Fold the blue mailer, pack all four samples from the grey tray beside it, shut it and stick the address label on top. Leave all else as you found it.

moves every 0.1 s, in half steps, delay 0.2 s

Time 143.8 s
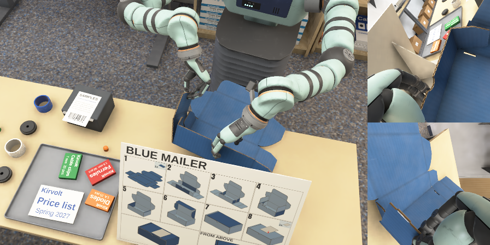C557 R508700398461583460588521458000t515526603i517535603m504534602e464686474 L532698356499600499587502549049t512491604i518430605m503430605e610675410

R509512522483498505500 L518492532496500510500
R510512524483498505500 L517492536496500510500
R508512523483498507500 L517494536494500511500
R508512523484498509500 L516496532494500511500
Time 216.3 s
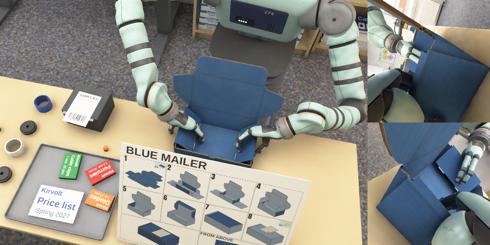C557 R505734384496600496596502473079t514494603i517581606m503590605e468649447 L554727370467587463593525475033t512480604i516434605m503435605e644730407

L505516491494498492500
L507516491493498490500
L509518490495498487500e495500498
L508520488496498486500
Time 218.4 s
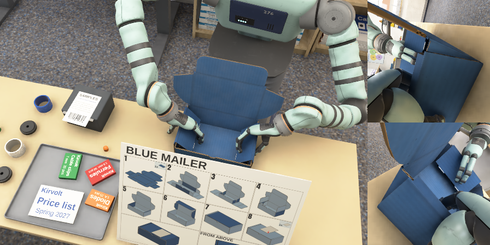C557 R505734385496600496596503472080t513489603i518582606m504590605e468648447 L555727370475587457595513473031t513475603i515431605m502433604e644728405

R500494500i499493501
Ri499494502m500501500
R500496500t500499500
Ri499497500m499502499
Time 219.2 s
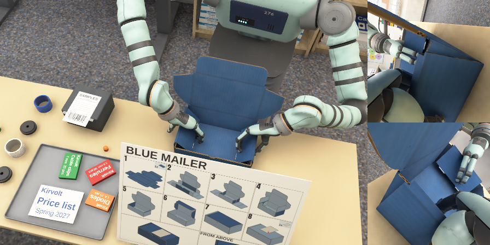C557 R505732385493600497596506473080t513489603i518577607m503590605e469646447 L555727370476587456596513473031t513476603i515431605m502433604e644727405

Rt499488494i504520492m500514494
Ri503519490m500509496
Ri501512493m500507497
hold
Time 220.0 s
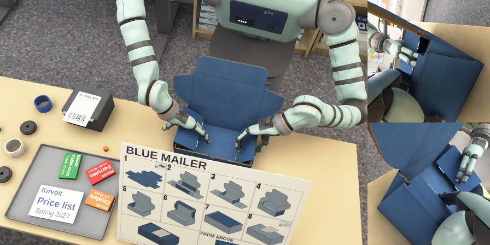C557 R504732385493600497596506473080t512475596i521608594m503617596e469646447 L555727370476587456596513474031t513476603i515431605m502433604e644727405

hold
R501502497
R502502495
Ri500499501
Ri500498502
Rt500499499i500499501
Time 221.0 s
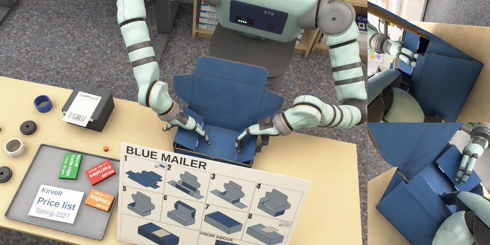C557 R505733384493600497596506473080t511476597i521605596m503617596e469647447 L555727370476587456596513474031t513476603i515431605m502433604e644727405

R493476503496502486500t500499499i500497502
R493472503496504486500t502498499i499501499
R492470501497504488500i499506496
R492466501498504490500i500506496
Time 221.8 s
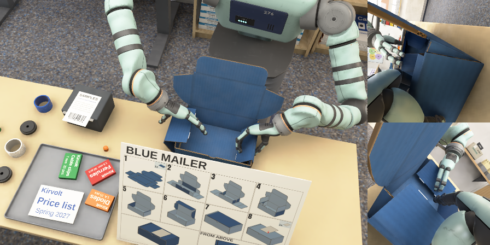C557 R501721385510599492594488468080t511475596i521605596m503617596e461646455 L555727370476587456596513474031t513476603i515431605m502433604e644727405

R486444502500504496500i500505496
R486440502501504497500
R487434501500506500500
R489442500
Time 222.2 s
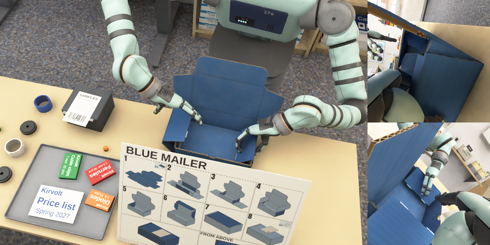C557 R498709386513599491592485464080t511475596i521609593m503617596e459642461 L555727370476587456596513474031t513476603i515432605m502433604e644727405

R496468500
hold
hold
R503508497503498503500t501510505i499495504m500488506
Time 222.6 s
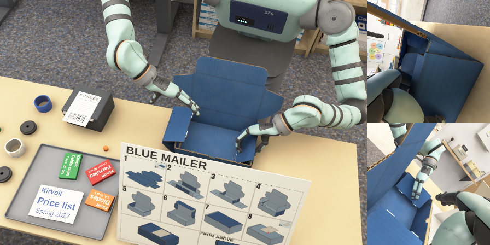C557 R496699387512599490591485462080t511475596i521610592m503617596e459637465 L555727370477587456596513474031t513476603i515432605m502433604e644727405

R505514496506494504500t502519508i497474513m500468509
R507518497506492504500m500471508
R506518498504492505500t501511504
R506518499505492507500t500506502i499489502m500493501
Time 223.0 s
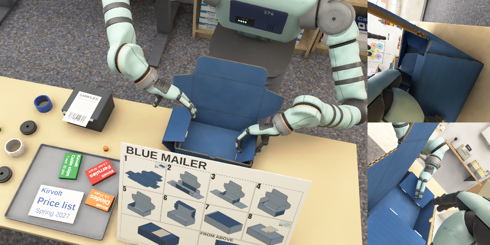C557 R496701386511599493593487465080t512487602i519595602m503595604e460638463 L555727370477587456596513474031t513476603i515432605m502434604e644727405

R506520499505492507500t500506501m500495500
R507520497504492505500t500504500i500494500m500495500
R507518495504494505500t500503500i500495500m500495500
R507520497504496505500t500503500i500495500m500495500
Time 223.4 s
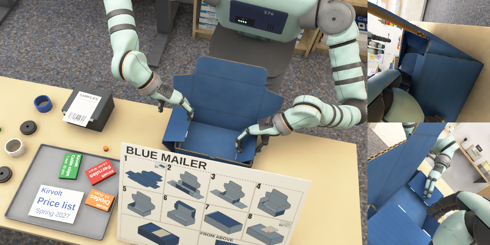C557 R497706386507600497595492470071t513497605i518579605m503582605e462639460 L555727370477587456596513474031t513476603i515432605m502434604e644727405

R508524499504496505500t500503500i500495500m500495500
R506526499502498506500t500503500i500495500m500495500
R506526499t500503500i500495500m500495500
R506524499502500504500t500503500i500495500m500495500
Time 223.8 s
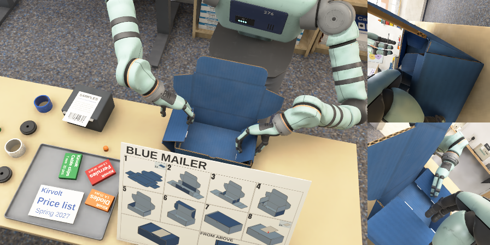C557 R498711386504600500596497473061t513501605i518573605m503576605e464640456 L555727370477587456596513474031t513476603i515432605m502434604e644727405

R506520499502500504500i500495500m500495500
R506516498502500504500t500503500i500495500m500495500
R505516496502500504500i500495500m500495500
R501518497502500506500t500503499i500495500m500495500
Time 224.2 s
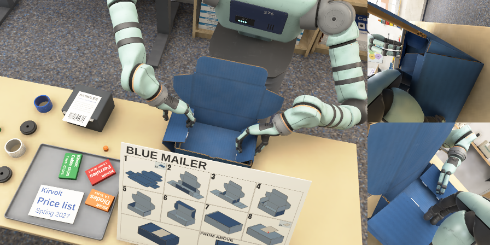C557 R500715386501600501596499473052t513504605i517567605m503571605e465642454 L555727370477587456596512474031t513476603i515432605m502434604e644727405

R499520498m500495500
R497520499t500504500m500495500
Rt500506500i500495500m500495500
Rt500506500i500495500m500495500
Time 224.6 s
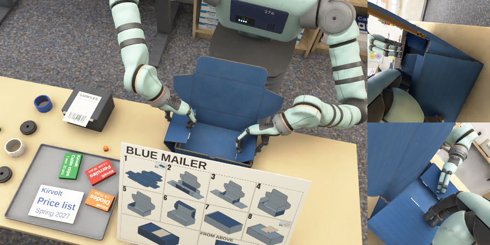C557 R501716386500600501596500473047t513507604i517568605m503565605e466642453 L555727370477587456596513474031t513476603i515432605m501433604e644727405

R496516500501500506500t500505500i500495500m500495500
Rt500505500i500499500m500495500
Rt500504500i500499500m500495500
Rt500504500i500499500m500496500
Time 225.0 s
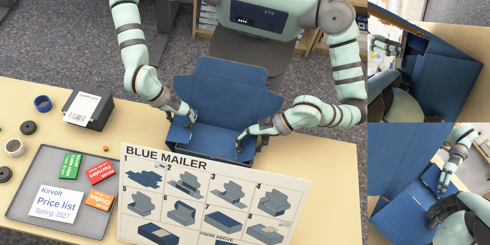C557 R501716386500600501596500473039t513514604i517572605m504559605e466642453 L555727370477587456596513474031t513476603i515432605m501433604e644727405

Rt499504500m500496500 L500518496t502480492i502518497m502510498
Rt499504500m500496500 L497514499501498493500t500496499i500503500m500502500
Rt500504500m500496501 L494510501502498495500t500501500i500499500m500499500
R497514499t500504500m500496501 L490504502501500497500i500499500m500498500
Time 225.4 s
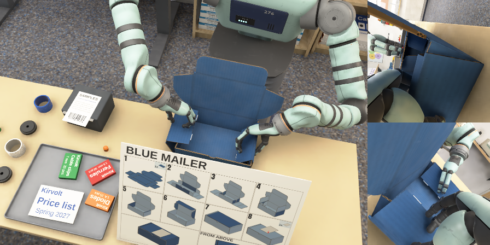C557 R501716386500600501596500473034t513518604i517574605m504555605e466642453 L555727370477587456596512474031t513477603i515432605m501434604e643727405

R496516500t500504500m500496501 L491500504500500500500
R496518500t500505500m500496501 L491496504501500502500t501499500i502501501m502499501
R496520500t500506499m500495500 L491496504t502492499i503505501m502502501
Rt500507499m500495500 L494496502501500502500t503481496i503511500m502506500
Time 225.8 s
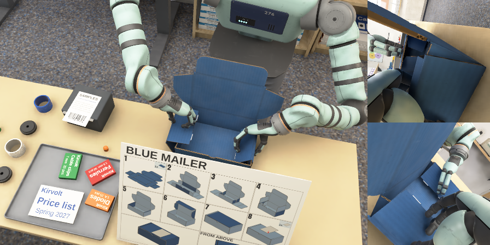C557 R501716386499600501596501474030t513519605i518573605m504550605e466642453 L554727371477587457596513474039t511482604i514429605m501432604e643727404

R494524500m500495500 Lt504469490i501518497m501510498
R496526500m500496501 Lt505466488i500517497
R496528500 Lt504476492i500508498m500502499
R496530500 L490500502t504484496i500502500m500498501
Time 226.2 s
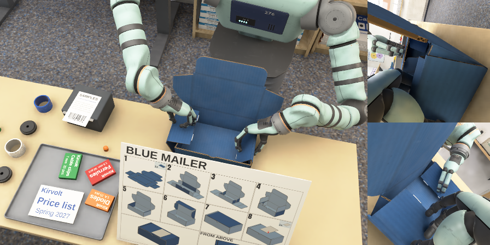C557 R501716386499600501596502474026t513520605i518575605m504544605e466642453 L554727371476587457596514475030t511480604i517437605m504439604e643727405

R494532500m500499500 Lt503489498i500499500m500496501
Rt500503499m500501500 Lt503492498i500497500m500496501
Rt501515496i499489500m500497498 Lt503494499i500497500
R494532501t503529489i499478498m500492495 Lt503494499i500498500m500498500
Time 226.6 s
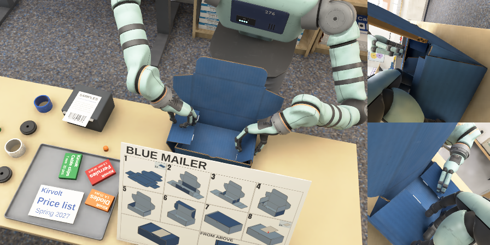C557 R501716386498600501596502474025t513520605i518574605m504542605e466642453 L554727371476587457596514475033t512481605i517435605m504436605e642727405

Rt505540480i499468495m501488493 Lt503495499i500498500m500498500
Rt504534482
Rt503523487i500478494m501494497 Lt503492499
Rt501510496i499487497m500498500 Lt499494499i501504500m500501500
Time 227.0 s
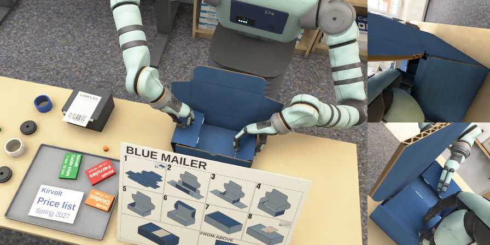C557 R501718385499600501596502473000t515547595i517555602m504533599e466642453 L553727371476587457596514474037t513482604i517431605m504433605e642728404

Rt501511495i499487497 Lt499493499i501505500
Rt502512493i499486497 Lt499492499i500506500m500502500
Rt502513491i500486496 Lt500491499i500506500m500502500
Rt503514491i500485496 Lt500490498i500506500m500503500
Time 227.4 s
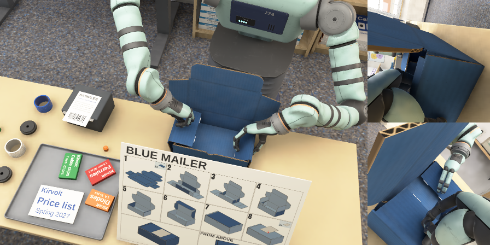C557 R501718385499600501596501473000t515550595i517553602m504530598e466642452 L553727371476587457596514474034t513479604i518432605m504434605e642728404

Lt500492499i500504500
Lt500495499i500502500m500501500
Ri499485495 Lt500497499i500500499m500499500
Rt503514490
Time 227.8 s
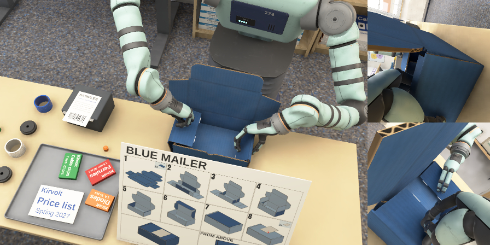C557 R502718385499600501596501473000t515550596i518553602m504530599e466642452 L553727371476587457596514474029t513477604i518435606m504437605e642728405

L498498501t501486496i500508499m500503499
L500500500t501482495i500511499m500505499
L502502499501500497500t502481494i500511498m500505499
L500502500t502481494i499509498m500505499
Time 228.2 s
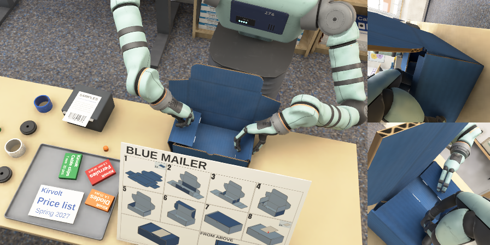C557 R501718385499600501596501473000t515550596i518553602m504530599e466642453 L553727371476587457596514474026t513476604i518437605m504438604e642728405

L498500501t502482493i499508498m500504499
Rt503514490 L498500501499500498500t502482493i500507498m500504499
L496500502t503482493i500507499m500504500
L496500502499500498500t503482493i500507499
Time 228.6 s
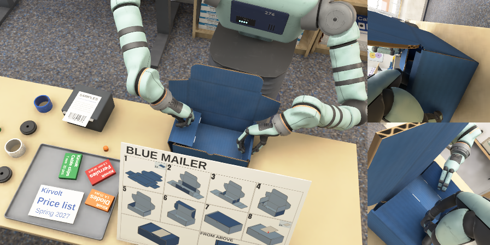C557 R502718385499600501596501473000t515550596i518552602m504530598e466642453 L555728370477587457596513475012t513469602i517445604m504444603e643727405

L496502502t503481492i500507498m500503499
L496502502501502497500t503480491i500509497m500505498
L496502502t503480491i500509497
L494502502499500498500t504480490i499510496m500506498
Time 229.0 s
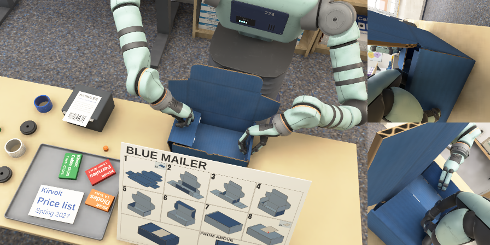C557 R501718385499600501596501473000t514550596i518552602m504530598e466642453 L555728370478587457596512475005t513465602i518448603m504446603e644727405

L494504502498500496500t504479489i499511496
Lt504478489i499512496m500507498
Lt505477488
Lt505476487i500513495
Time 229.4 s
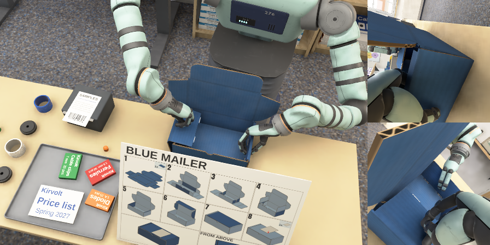C557 R501718385499600501596501473000t514550596i518552602m504530598e466642452 L555728370479587456596510474004t513464602i517448603m503447603e644727404

Lt505475486m501508497
Li500514495
Lt506474485i500515494
L494506501501500497500
L494508501500500496500t506472483i500516493m500509496
L494512501500500496500
L494514500500500496500t507471482i501517493m500510496
L495514498500500496500
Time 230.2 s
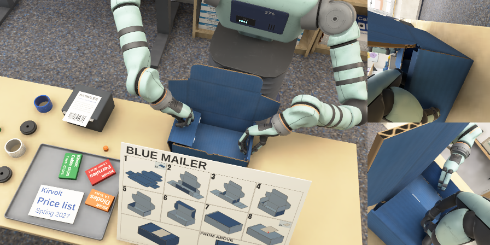C557 R501718385499600501596501473000t514550596i518552602m504530598e466642452 L555728370481588456596508474003t512464602i516449604m504448603e643726404

L495516498500500494500t506470480i500518492m501508497
L493520499
L493522499499500494500
L492524497
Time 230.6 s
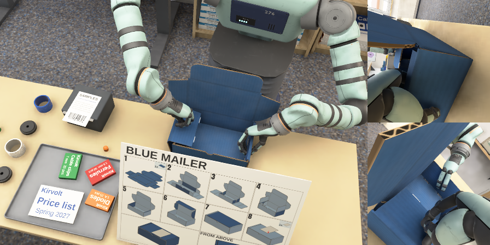C557 R501718385499600501596501473000t514550596i518552602m504530598e466643452 L555729370483588455596506474003t513464602i520449604m504448603e643725403

L494526496501502493500
L494528496
L494526496
hold
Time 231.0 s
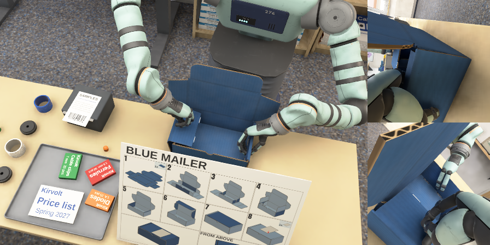C557 R501718385499600501596501473000t514550596i518552602m504530598e466643452 L555729370484588454597504474003t512464602i520449604m504448603e643725403

hold
L494524496498500496500t506472483i497516493
L496526495497500497500t506474485i497514494m500507498
L496528495497500497500t506476487i498513495m500506499
L495528493497500497500t506477488i500512495m500505498
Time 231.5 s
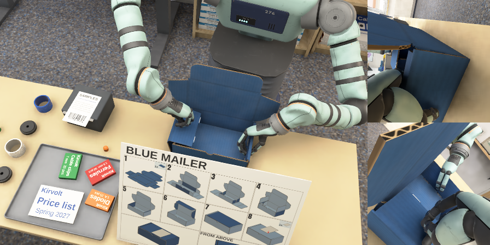C557 R501718385499600501596501473000t514550596i518552602m504530598e466643452 L555729370484587453597504474003t511464602i518449603m504448603e643725403

L493528494t506479489i500512496e493520514
L493528494497500499500t506479490i500511496m500505498
L493528494t506479490
L494528492497502497500t506479490i500510497m500504499
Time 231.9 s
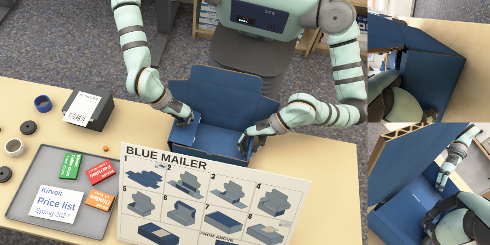C557 R501718385499600501596501473000t514550596i518553602m504530598e466643452 L555730370484586451597504475003t510464602i517449603m504448603e643727404

L494528492497502497500t506479490
hold
L495526493
hold
